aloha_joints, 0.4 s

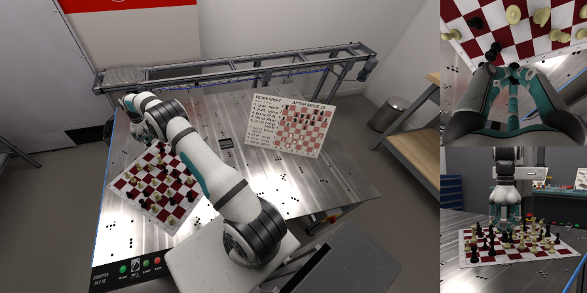R joints -6 67 52 0 61 -34, 774 73 117, 1 0 -100, 76 65 0, 16, tips 0 -15 145, 9 -3 146, 10 11 146, -11 14 146, -12 -4 146. Torso joints 762. Base. Camera 6 143 902, 50 -36 -79, -58 -81 0
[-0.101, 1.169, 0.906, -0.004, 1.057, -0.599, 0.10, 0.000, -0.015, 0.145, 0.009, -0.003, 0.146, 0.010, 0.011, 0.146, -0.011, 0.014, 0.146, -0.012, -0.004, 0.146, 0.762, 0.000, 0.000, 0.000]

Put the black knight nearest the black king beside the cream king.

[-0.066, 0.911, 1.264, -0.002, 0.961, -0.421, 0.01, 0.000, -0.007, 0.141, -0.004, 0.001, 0.137, -0.001, 0.000, 0.138, -0.002, 0.003, 0.138, 0.003, 0.001, 0.137, 0.762, 0.000, 0.000, 0.000]
